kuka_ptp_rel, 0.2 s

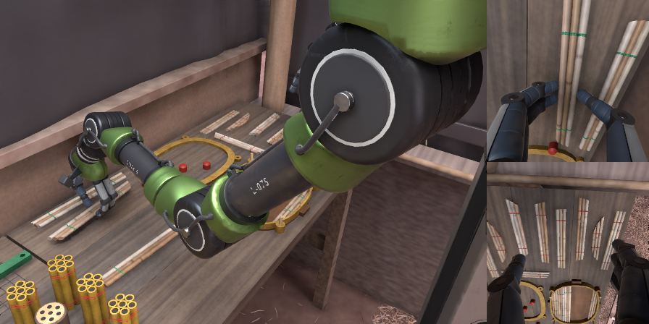R joints 63 22 107 36 -104 134, 362 -639 162, 0 0 -100, -100 0 0, 126, tips 0 -75 146, 12 74 147, -12 74 147. L joints -22 32 66 -14 -60 -157, 687 -1 29, 0 0 -100, 100 -4 0, 27, tips 0 22 145, 12 -22 146, -12 -22 146. Torso joints 597. Base. Camera 52 601 675, 34 -78 -53, -90 -43 5

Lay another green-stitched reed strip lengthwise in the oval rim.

L: PTP_REL {A1 -0.36, A2 -1.51, A3 3.26, A4 -0.02, A5 -1.78, A6 -0.10}
L: GRIP(25.0)
